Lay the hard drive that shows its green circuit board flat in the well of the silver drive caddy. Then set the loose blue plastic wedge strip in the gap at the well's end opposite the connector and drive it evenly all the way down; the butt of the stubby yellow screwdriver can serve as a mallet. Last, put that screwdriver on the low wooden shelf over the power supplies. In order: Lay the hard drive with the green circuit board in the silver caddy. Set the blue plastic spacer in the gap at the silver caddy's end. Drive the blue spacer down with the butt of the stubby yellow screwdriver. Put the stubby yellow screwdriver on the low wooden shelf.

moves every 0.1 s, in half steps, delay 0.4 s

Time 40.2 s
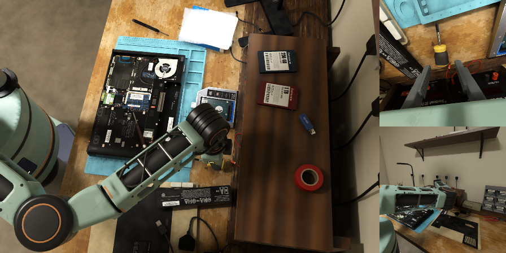C567 R509731322514599498517500599047e422672273

R498534500
R498520500
hold
hold
hold
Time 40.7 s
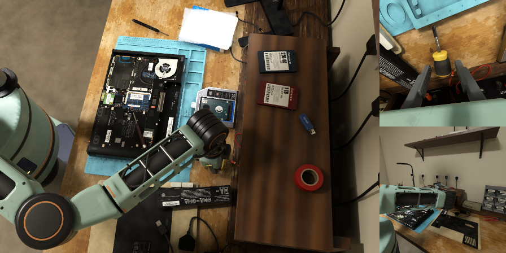C567 R509740322513599497524500597047e422673273

R500500500500500500473
hold
hold
R500498502
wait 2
R500480500
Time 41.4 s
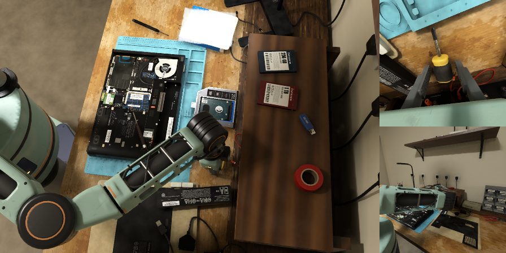C567 R509743322513599497525500597044e422674273

R500450500e500480494
R500434502494490498500e506466496
R500440508484474499500e514458505
R503462516474458497500e521458515
R503478522466448497500e525458523
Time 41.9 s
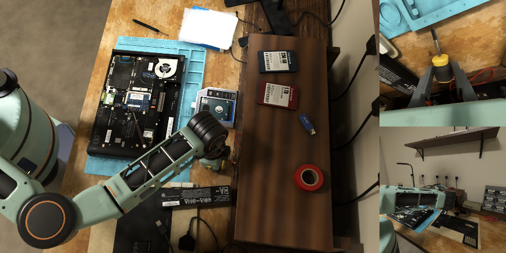C567 R509740322513599497525500597035e422673273

R505486522462444495500e523464525
R505490522462442495500e523462525
R507488524462442495500e521464525
R507490524462442495500e519462523
R509488526462442495500e519466525
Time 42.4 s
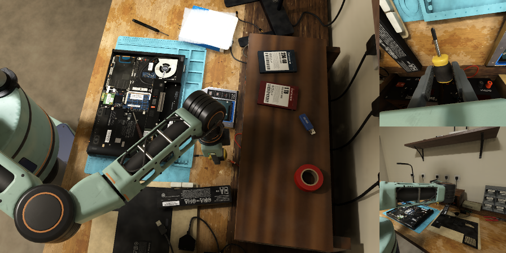C567 R509731325519597482495519598035e426664276

R509488526460442497500e521466523
R509488528460442499500e519466529
R511490528460442499500e519466527
R511490528460442499500e517468529
R511490528458442499500
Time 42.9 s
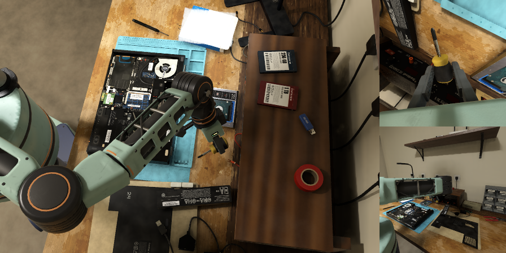C567 R511729330532589468459544580035e429657280

R511492532458444499500
R511492532458444499500
R513492532458444501500e513470532
R513492532456444502500e511472530
R513494532456446502500e511474532
